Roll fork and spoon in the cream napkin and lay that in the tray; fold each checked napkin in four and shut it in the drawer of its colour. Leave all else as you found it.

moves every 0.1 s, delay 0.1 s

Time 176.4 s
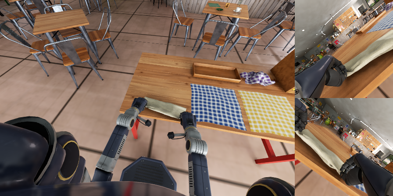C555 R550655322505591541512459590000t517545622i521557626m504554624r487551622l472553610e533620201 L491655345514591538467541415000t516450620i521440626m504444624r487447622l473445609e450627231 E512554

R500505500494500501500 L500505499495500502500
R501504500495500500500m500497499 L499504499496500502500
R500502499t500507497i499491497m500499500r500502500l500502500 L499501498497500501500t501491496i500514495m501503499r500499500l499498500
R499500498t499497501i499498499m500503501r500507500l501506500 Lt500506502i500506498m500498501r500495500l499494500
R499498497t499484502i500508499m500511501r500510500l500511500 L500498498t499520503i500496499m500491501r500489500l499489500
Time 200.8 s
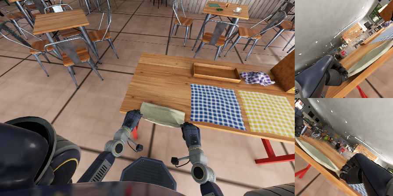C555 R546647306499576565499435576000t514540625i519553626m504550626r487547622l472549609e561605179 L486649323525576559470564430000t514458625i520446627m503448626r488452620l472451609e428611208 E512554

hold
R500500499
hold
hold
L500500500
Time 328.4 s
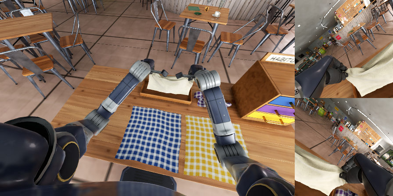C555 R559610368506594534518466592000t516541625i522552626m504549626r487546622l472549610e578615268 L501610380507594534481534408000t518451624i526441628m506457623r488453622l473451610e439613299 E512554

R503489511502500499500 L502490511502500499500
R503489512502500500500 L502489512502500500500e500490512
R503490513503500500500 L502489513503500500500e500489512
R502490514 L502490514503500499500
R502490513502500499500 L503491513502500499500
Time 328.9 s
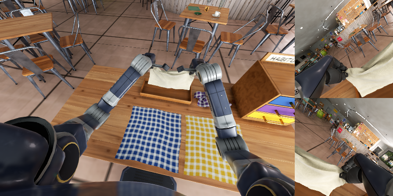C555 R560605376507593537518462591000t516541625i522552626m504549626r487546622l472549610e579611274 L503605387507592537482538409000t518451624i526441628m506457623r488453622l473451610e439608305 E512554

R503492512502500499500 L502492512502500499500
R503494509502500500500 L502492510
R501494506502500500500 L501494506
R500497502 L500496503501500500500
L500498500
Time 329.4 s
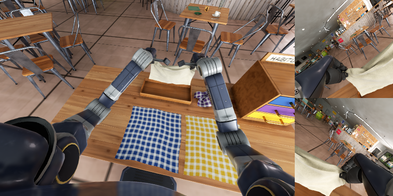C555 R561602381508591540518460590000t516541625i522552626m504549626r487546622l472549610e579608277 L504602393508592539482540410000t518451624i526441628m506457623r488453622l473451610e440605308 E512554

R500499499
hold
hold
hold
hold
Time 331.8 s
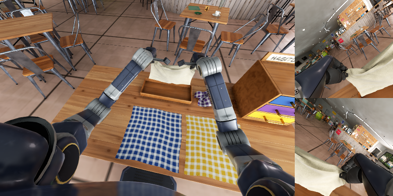C555 R561602381508591540518460590000t516541625i522552626m504549626r487546622l472549610e577608276 L504602393508592539482540410000t518451624i526441628m506457623r488453622l473451610e438605306 E512554

B479528500
B475534500
B472539500
B468544500
B465548500
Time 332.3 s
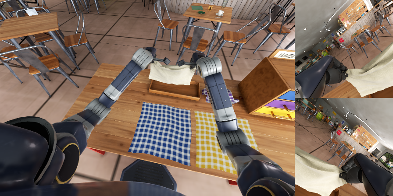C555 R561602381508591540518459590000t516541625i522552626m504549626r487546622l472549610e576608275 L504602393508591540482540410000t518451624i526441628m506457623r488453622l473451610e437605306 E512554

B462552500
B460554500
B459556500
B459556501
B459556501
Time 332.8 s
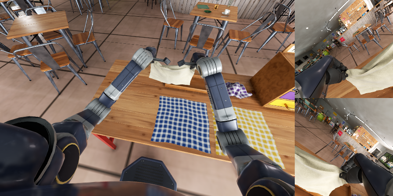C555 R561602382508591540518459590000t516541625i522552626m504549626r487546622l472549610e576609275 L504602393508591540482541410000t518451624i526441628m506457622r488453622l473451610e437605306 E512554

B459556500
B460555499
B462552500
B465549501
B467545500
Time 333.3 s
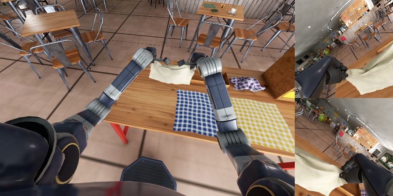C555 R561602382508591540518459590000t516541625i522552626m504549626r487546622l472549610e577608276 L504602393508591540482541410000t518451624i526441628m506457622r488453622l473451610e438605307 E512554

B470540500
B475535500
B479529500
B483523500
B488516500
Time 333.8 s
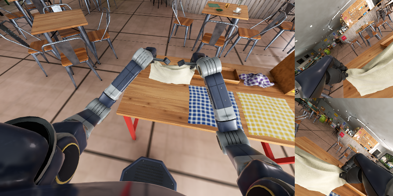C555 R562602382508591540518459590000t516541625i522552626m504549626r487546622l472549610e579608277 L504602393508591540482541410000t518451624i526441628m506457622r488453622l473451610e440605307 E512554

B493510500
hold
hold
hold
hold
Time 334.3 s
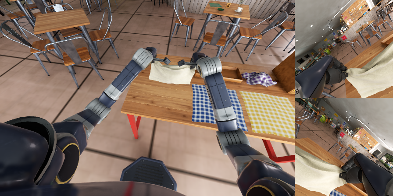C555 R561602382508591540518460590000t516541625i522552626m504549626r487546622l472549610e579608277 L504602393508591540482540410000t518451624i526441628m506457622r488453622l473451610e441605308 E512554

hold
hold
hold
hold
hold
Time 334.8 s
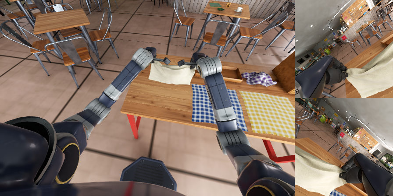C555 R561602382508591540518459590000t516541625i522552626m504549626r487546622l472549610e579608277 L504602393508591540482540410000t518451624i526441628m506457622r488453622l473451610e441605308 E512554

hold
hold
hold
hold
hold
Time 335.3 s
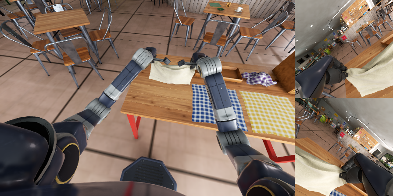C555 R561602382508591540518459590000t516541625i522552626m504549626r487546622l472549610e579608277 L504602393508591540482540410000t518451624i526441628m506457622r488453622l473451610e441605308 E512554

hold
hold
hold
hold
hold
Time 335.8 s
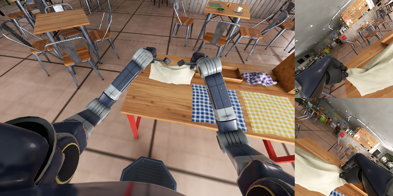C555 R561602382508591540518459590000t516541625i522552626m504549626r487546622l472549610e579608277 L504602393508591540482540410000t518451624i526441628m506457622r488453622l473451610e441605308 E512554

hold
hold
hold
hold
hold
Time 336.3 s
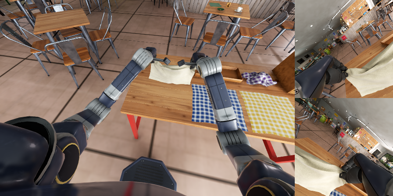C555 R561602382508591540518459590000t516541625i522552626m504549626r487546622l472549610e579608277 L504602393508591540482540410000t518451624i526441628m506457622r488453622l473451610e441605308 E512554

hold
hold
hold
hold
hold
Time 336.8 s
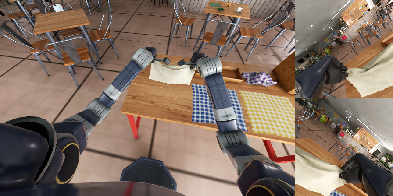C555 R561602382508591540518459590000t516541625i522552626m504549626r487546622l472549610e579608277 L504602393508591540482540410000t518451624i526441628m506457622r488453622l473451610e441605308 E512554

R498501492 L498501492
R496504484 L496503484
R495506478 L495505478
R495506475499500500500 L494506475499500500500
R495507473 L494507473
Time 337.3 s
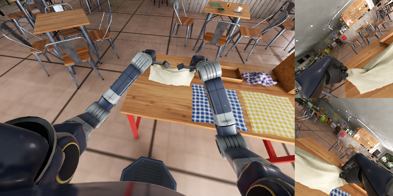C555 R560604375508591540518459590000t516541625i522552626m504549626r487546622l472549610e578613271 L503604386508591540482540410000t518451624i526441628m506457622r488453622l473451610e439610302 E512554

R495508471 L494508472
R494508471499500500500 L494509471499500500500
R494509470 L494509471
R494509471499500500500 L494509472499500501500e495511481
R494509472 L494510472498500501500e496511481
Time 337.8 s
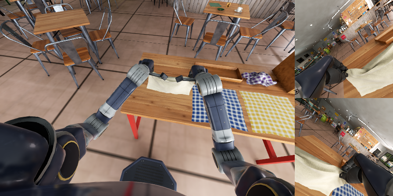C555 R557609360508592539518461590000t516541625i522552626m504549626r487546622l472549610e573622259 L500609371508592538482539410000t518451624i526441628m506457622r488453622l473451610e437618291 E512554

R494508474498500501500 L494509474e498511480
R495508476 L495509476
R496508478 L495509478499500500500
R496509479499500500500 L495509479
R496509480 L496508479499500501500
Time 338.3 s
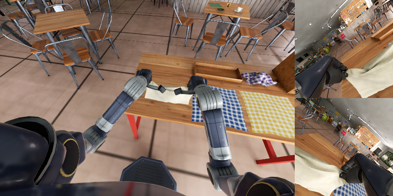C555 R554614347507593537518463591000t516541625i522552626m504549626r487546622l472549610e567627247 L497614358508593537482537409000t518451624i526441628m506457622r488453622l473451610e437625278 E512554

R496509481499500500500 L496509479498500501500
R496510482498500500500 L496510481
R497510483 L497510484499500500500
R497510487499500500500 L497510488499500500500
R498510492499500500500 L498510492498500500500
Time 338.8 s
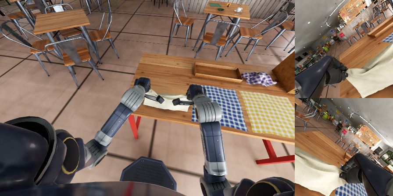C555 R553619337507594535518465592000t516541625i522552626m504549626r487546622l472549610e558630235 L495619349507594535482535408000t518451624i526441628m506457622r488453622l473451610e439629265 E512554

R500511498498500500500 L499511498
R501512502498500501500 L500512502498500501500
R501512505498500501500 L501513505498500501500
R502513507497500500500 L502512507498500500500
R502513509498500500500 L502512509498500500500
